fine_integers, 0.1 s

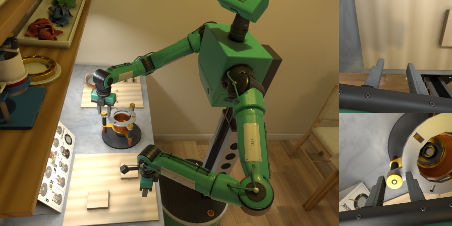R 624 -6 156, 0 -1 -100, -96 29 0, 37. L 445 409 101, 0 0 -100, -17 -99 0, 42. Base. Camera 562 965 1015, -21 -73 -65, -98 15 14
62419,-618,15554,18642,-25192,91,3748,44476,40900,10069,-31264,2650,9,4183,0,0,0

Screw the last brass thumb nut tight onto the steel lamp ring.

62501,-659,15485,19645,-24461,42,3748,44493,40881,10077,-31255,2649,11,4183,5,-1,0
